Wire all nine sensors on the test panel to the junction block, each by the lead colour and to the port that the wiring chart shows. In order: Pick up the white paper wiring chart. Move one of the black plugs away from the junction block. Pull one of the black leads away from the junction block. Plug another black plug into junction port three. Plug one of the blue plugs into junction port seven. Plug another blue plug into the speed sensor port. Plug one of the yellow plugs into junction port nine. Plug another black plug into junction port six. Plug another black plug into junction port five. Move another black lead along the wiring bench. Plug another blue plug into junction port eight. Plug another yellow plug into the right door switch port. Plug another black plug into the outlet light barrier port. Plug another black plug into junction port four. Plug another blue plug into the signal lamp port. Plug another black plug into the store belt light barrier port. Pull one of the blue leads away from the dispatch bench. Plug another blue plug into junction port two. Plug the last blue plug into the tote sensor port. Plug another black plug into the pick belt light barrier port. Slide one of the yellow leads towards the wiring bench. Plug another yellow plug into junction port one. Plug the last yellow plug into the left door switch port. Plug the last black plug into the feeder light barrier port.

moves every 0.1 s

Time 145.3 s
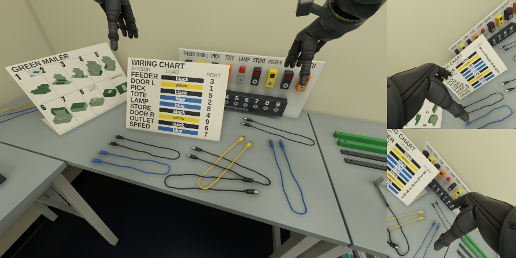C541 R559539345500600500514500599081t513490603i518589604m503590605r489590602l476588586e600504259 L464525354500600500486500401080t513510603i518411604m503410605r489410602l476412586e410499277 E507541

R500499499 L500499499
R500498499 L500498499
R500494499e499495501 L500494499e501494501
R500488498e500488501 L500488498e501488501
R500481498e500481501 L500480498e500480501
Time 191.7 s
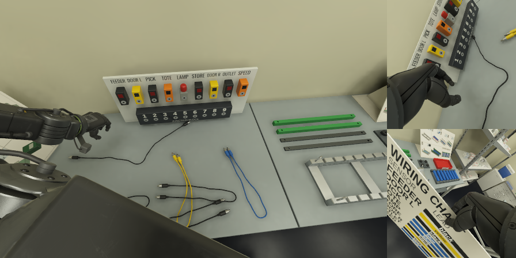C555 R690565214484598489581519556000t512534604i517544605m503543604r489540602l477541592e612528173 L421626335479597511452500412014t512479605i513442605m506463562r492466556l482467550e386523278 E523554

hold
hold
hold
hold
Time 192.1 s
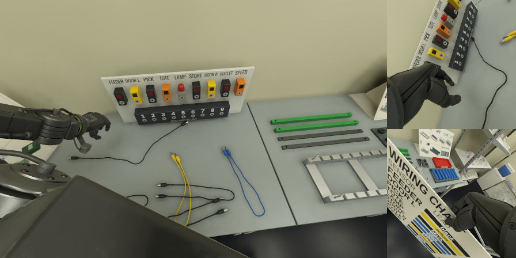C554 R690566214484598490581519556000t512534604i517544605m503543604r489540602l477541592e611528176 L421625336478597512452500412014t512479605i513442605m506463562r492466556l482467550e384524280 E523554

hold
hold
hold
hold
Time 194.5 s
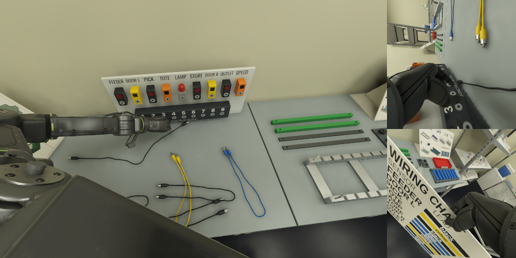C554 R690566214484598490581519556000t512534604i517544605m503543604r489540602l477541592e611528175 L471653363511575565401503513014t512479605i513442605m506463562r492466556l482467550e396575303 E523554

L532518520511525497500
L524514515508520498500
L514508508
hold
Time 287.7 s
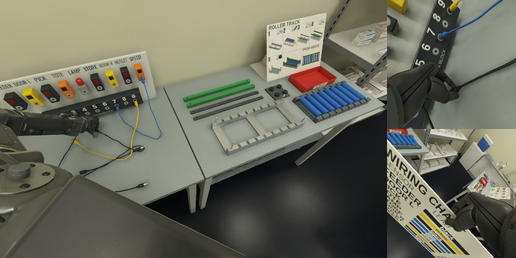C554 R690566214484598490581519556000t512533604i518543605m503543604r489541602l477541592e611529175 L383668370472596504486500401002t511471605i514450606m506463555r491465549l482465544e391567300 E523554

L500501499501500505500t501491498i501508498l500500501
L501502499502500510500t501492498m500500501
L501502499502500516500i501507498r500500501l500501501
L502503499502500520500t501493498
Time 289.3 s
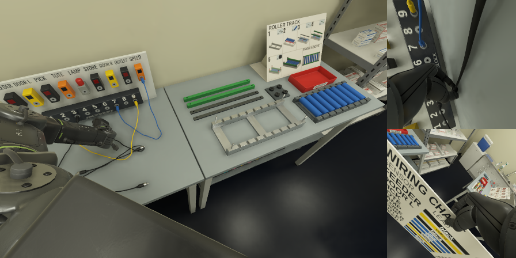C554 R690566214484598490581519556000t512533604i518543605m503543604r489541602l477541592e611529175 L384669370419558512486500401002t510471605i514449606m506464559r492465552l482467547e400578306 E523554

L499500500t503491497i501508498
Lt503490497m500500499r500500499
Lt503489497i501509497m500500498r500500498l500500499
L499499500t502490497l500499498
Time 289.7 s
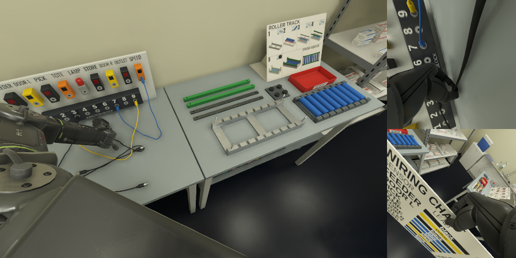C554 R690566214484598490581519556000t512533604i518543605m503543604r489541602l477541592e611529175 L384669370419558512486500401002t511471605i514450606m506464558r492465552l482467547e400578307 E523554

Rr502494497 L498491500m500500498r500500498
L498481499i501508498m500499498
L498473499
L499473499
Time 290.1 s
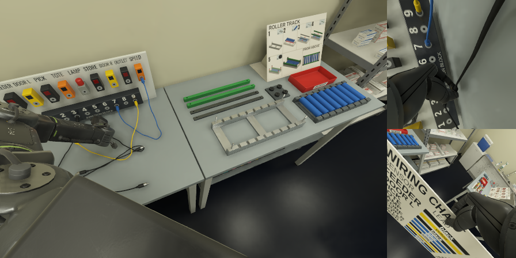C554 R690566214484598490581519556000t512533604i518543605m503543604r490541602l477541592e611529175 L384665370419558512486500401002t511470605i513449606m506463556r492465549l482466545e397574305 E523554

L499481499t502490497i501511496
L499490500t502489497i502513496m500500499r500499499l500500499
Lt502492498i502510497
Lt502491498
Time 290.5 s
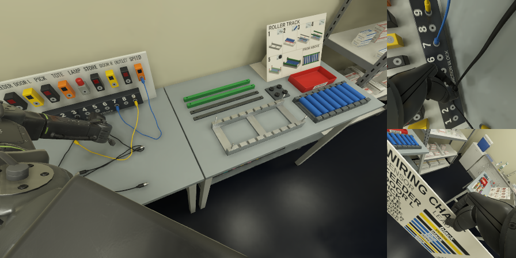C554 R690566214484598490581519556000t512533604i518543605m503543604r490541602l477541592e611529175 L384659370419558512486500401002t511471605i514450606m506463555r492465549l482466544e395571304 E523554

Li501509497l501500500
Lm500500501r500500501l501500501
hold
hold
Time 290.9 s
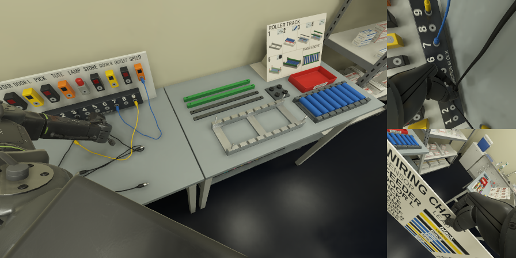C554 R690566214484598490581519556000t512533604i518543605m503543604r490541602l477541592e611529175 L384659370419558512486500401002t511471605i513450606m506463555r492464549l482466545e395571304 E523554

hold
L499501499
hold
L498500498
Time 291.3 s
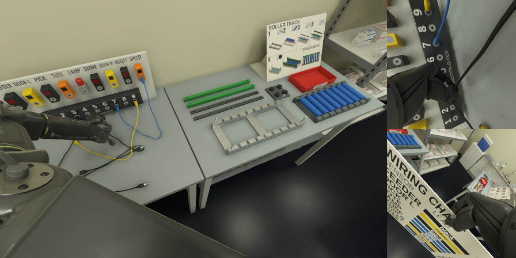C554 R690566214484598490581519556000t512533604i518543605m503543604r490541602l477541592e611529175 L384659370419558512486500401002t512471605i513450606m506463555r492464550l482466545e395571304 E523554

hold
hold
hold
L499500500
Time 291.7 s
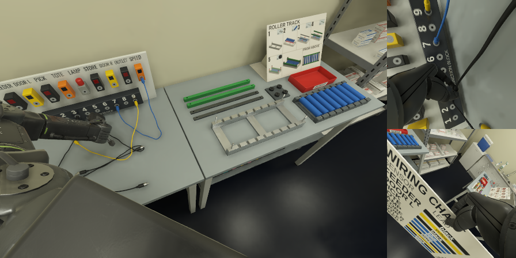C554 R690566214484598490581519556000t512533604i518543605m503543604r490541602l477541592e611529175 L384659370419558512486500401002t512471605i513450606m506463555r492464550l482466545e395571304 E523554

hold
Le497506495
Le495509490
L499500499t500490497e494512487
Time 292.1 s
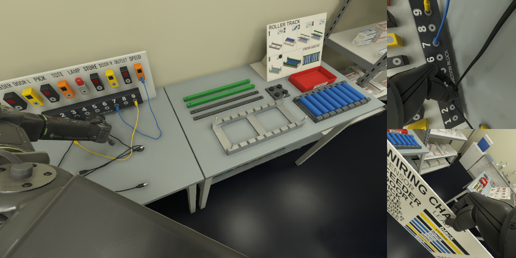C554 R690566214484598490581519556000t512533604i518543605m503543604r490541602l477541592e611528175 L384659370419558511486500401002t512471605i513450606m506463555r492464550l482466545e394572302 E523554

Le495513487
Le495513486
Le495513484
Le496514485
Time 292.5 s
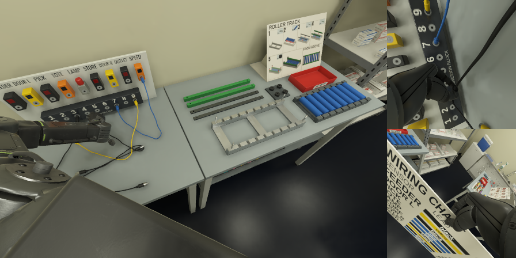C554 R690565214484598490581519556000t512533604i518543605m503543604r490541602l477541592e611528175 L384659370419558511486500401002t510471605i513450606m506463555r492464550l482466545e392576298 E523554

Le497516484
Le498518483
Le499520480
Lt502489497i501510497e500523478
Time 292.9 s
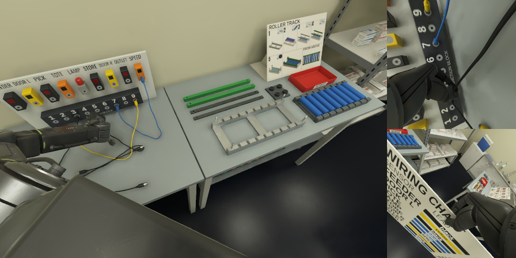C554 R690565214484598490581519556000t512533604i518543605m503543604r490541602l477541592e611528175 L384659370419558511486500401002t510471605i513450606m506463555r492464550l482466545e391581292 E523554

Lt503488496i502512496m500500499r500500499l500500499e502526476
Rt501529483m501494497r500495497 Lt503486496i502513496m500500498r500500498e505529475
Lt502485495i502514495e509533473
Lt502484494i502516494l500499499e514536472
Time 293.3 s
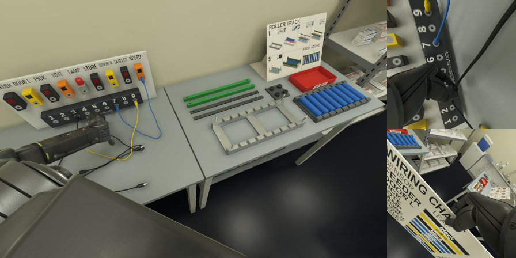C554 R690565214484598490581519556000t512533604i518543605m503543604r489541602l477541592e611528175 L385659370420558511486500401001t511470605i513450606m506463554r492464548l482466544e393591284 E523554

L498499499501500501500e520539472
L498498499499501500500i503516494m500500499r500499499e517531477
L500495499495503497500t503484494e506512487
L502491500490505492500e490489498
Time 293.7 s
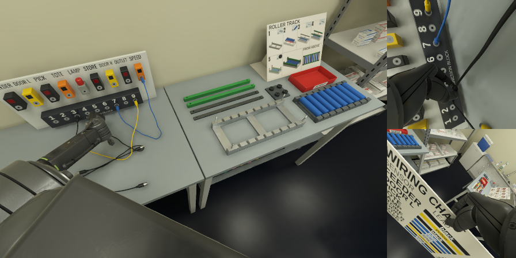C554 R690565214484598490581519556000t512533604i518543605m503543604r489541602l477541592e611528175 L384658370420559511485498401001t511470605i513450606m506463553r492464547l482465543e397601276 E523554

L504485501485508487500t502486495i502514495
L506482501481511484500t502487496i501513496
L508479502478513482500t503486495i502514495
L511478502477514483500t503485495i503516494
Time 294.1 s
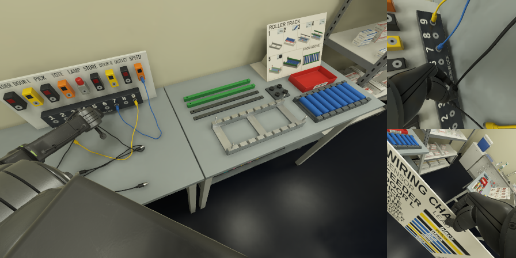C554 R690565214484598490581519556000t512533604i518543605m503543604r489541602l477541592e611528175 L386654370429571507474484405001t510470605i513449606m506463553r492464547l482465543e390589279 E523554

L514478502476516484500t503484495i503517494
L516480501478519486500i502516494
L519482500483523489500t503484494
L520486499491527492500
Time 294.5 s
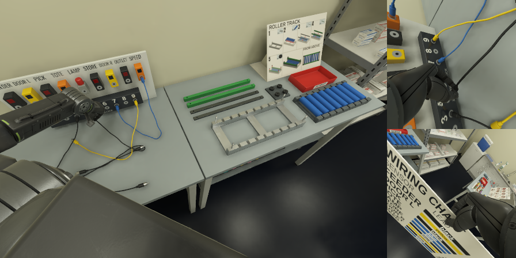C554 R690565214484598490581519556000t512533604i518543605m503543604r489541602l477541592e611528175 L393647370444583500449465421001t511470605i515450606m506463553r492464547l482465543e386574287 E523554

L519492498500528494500
L517498497508528495500e493488491
L515504495514527495500e493501482
L512507495519525495500e494513472
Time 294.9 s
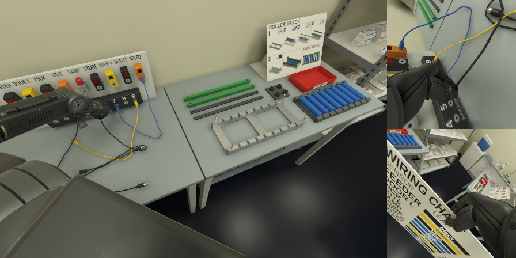C554 R690565214484598490581519556000t512533604i518543605m503543604r489541602l477541592e611528175 L400646370452585521424472441001t511470605i515450606m506463553r492464547l482465543e384569285 E523554

L510509495522522494500e496520471
L506512498523519493500e499522474
L500515506522516493500e509542475
L494517516519512495500
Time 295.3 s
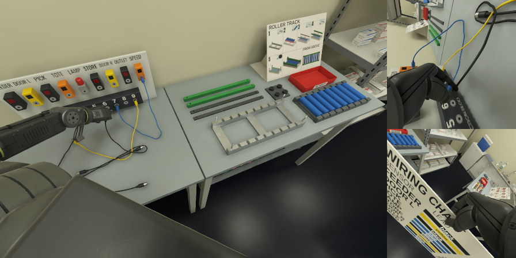C554 R690565214484598490581519556000t512533604i518543605m503543604r489541602l477541592e611529175 L403648371466580549411490455001t511470605i515450606m506463553r492464547l482465543e383577276 E523554

L492518526513508496500
L492518530507505498500
L491516530t504484495
L492512524501501500500
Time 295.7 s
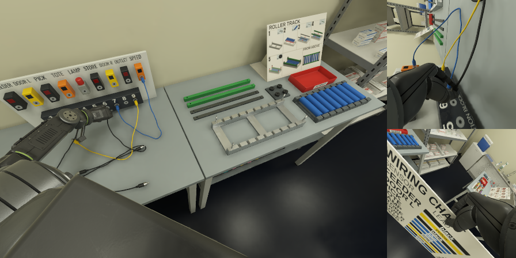C554 R690565214484598490581519556000t512533604i518543605m503543604r489541602l477541592e612528175 L400655381474574563407500463001t511470605i515450606m506463553r492464547l482465543e393594278 E523554

hold
hold
Lt504486495i501514495
Lt504490497i500510497
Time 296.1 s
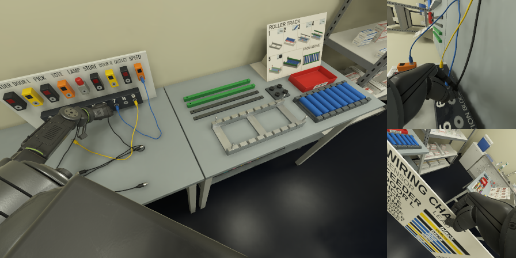C554 R690565214484598490581519556000t512533604i518543605m503543604r489541602l477541592e611528175 L399656384475573563407500463001t511470605i515450606m506463553r492464547l482465543e396596281 E523554

Lt504492497i500509497m500500501r500501500
L499500500t502491497r500501501l500501501
Lm500500502
Lt499491497r500500501
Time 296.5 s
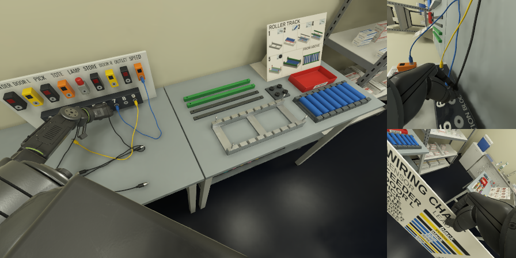C554 R690565214484598490581519556000t512533604i518543605m503543604r489541602l477541592e611528175 L399656384474573563407500463002t514470605i513449606m506463554r492465548l482465544e396596282 E523554

L498499501
L497497503
L497497505
L497498505
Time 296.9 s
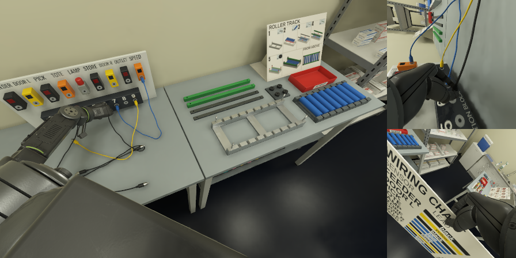C554 R690565214484598490581519556000t512533604i518543605m503543604r489541602l477541592e611528175 L399656385474573563407500463002t513470605i513449606m506463555r492464548l482466544e396596283 E523554

L497499505
L497500505
L496500505
L497501504
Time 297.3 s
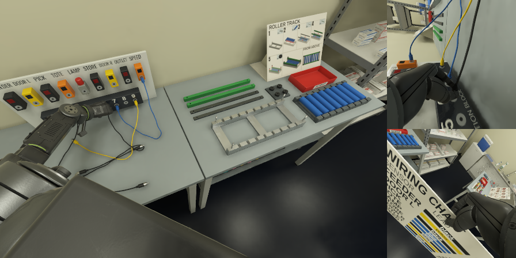C554 R690565214484598490581519556000t512533604i518543605m503543604r489541602l477541592e611528175 L398656387474573563407500463002t513470605i513449606m506463555r492464549l482466544e398597285 E523554

L497500503i501510497r500500501l501500501
Lt499490497i501512496r499500500l501500500
Lt499488497i502513496m500500499
Lt499487496i503514495r500500498l500500499
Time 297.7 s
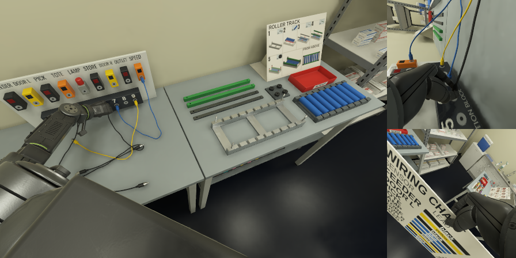C554 R690565214484598490581519556000t512533604i518543605m503543604r489541602l477541592e611528176 L398656388475573563407500463002t513470605i513449606m506463555r491464549l482466544e398597286 E523554

Lt499485495i503516494
Lt499484494i502517493m500500499l500499499
Lr500499499
Li503516494
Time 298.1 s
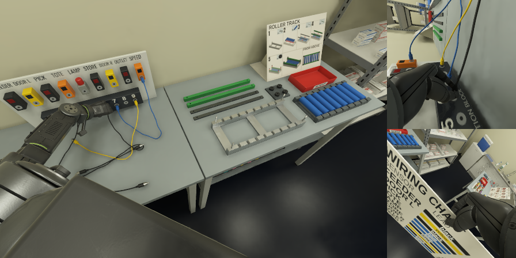C554 R690565214484598490581519556000t512533604i518543605m503543604r489541602l477541592e611528175 L398656388475573563407500463001t512470605i513450606m506463553r492464547l482465543e398597286 E523554

Li503516494
hold
Lt500481492i502519492
Lt502471486i505529485r500500501
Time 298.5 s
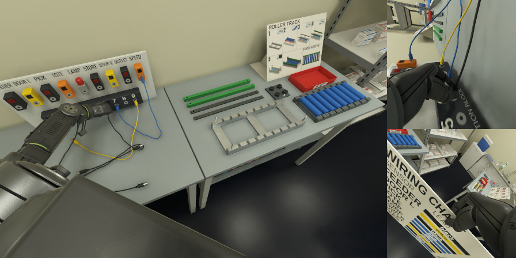C554 R690565214484598490581519556000t512533604i518543605m503543604r489541602l477541592e611528175 L398656388474573563407500463001t512470605i514450606m506463553r492464547l482465543e398597286 E523554

Lt503466482i506533481
L497501503i506534480
L495501506r500500499
L493501508
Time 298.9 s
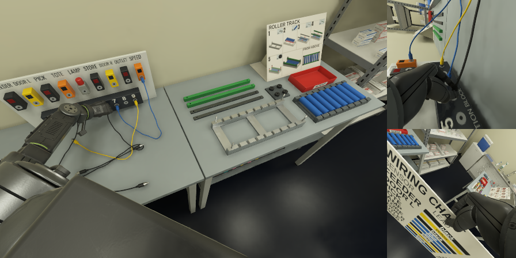C554 R690565214484598490581519556000t512533604i518543605m503543604r489541602l477541592e611528176 L397656388474573563407500463000t512470605i514451606m506463553r492464548l482465543e398597287 E523554

L493501509
Rt502529484i498477486 L493502508
L494502508
Lt505466481i506533480
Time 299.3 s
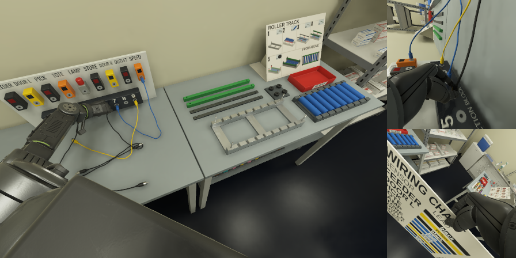C554 R689566214484598490581519556000t512533604i517543605m503543604r489541602l477541592e611528176 L396656390475574563407500463000t512470605i514451606m506463553r492464547l482465543e399597289 E523554

hold
hold
hold
L498501505
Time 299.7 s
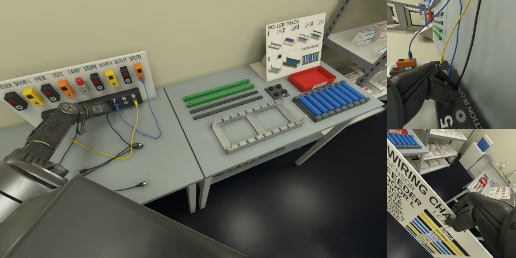C554 R689565214484598490581519556000t512533604i517543605m503543604r489541602l477541592e610528176 L396656390475574563407499463000t513469604i514450606m506463553r492464547l482465543e399597289 E523554

L499501503
L499501503
hold
hold
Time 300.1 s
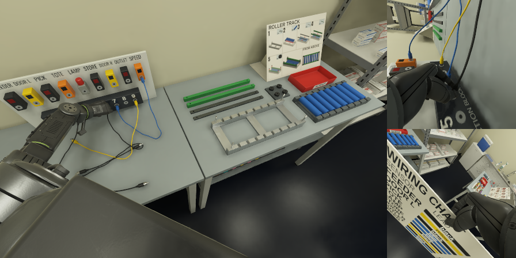C554 R689565214484598490581519556000t512533604i517543605m503543604r489541602l477541592e611528176 L397656389475574563407499463000t512469605i514451606m506463553r492464547l482465543e399597288 E523554

L498500503
hold
hold
L497501505
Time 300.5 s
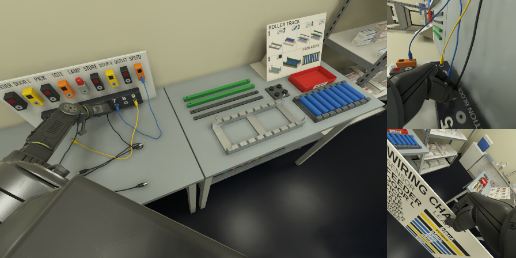C554 R689565214484598490581519556000t512533604i517543605m503543604r489541602l477541592e611528176 L397656389475574563407499463000t512470605i514451606m506463553r492464547l482465543e399597287 E523554

L496501507
L496501508
L496501509
hold
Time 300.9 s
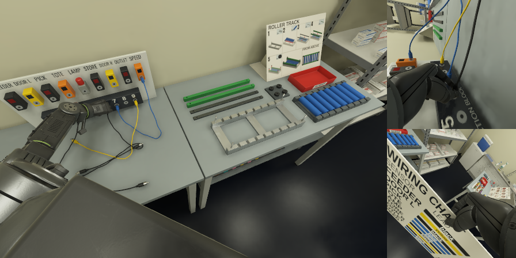C554 R689566214484598490581519556000t512533604i517543605m503543604r489541602l477541592e611528176 L396656390475574563407500463000t513470605i514451606m506463553r492464547l482465543e400597289 E523554

L496502506
L496501505
hold
hold
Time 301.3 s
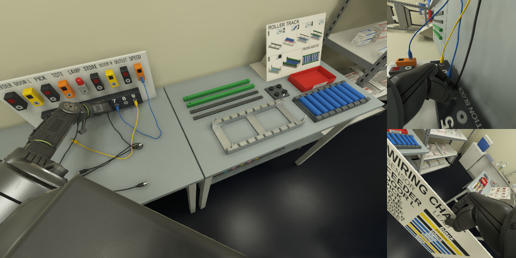C554 R689566214484598490581519556000t512533604i517543605m503543604r489541602l477541592e611528176 L396656391475574563407500463000t514469605i514450606m506463553r492464547l482465543e400597290 E523554

L497501502
L499501499
Rt501529484 L501501497
L502500495
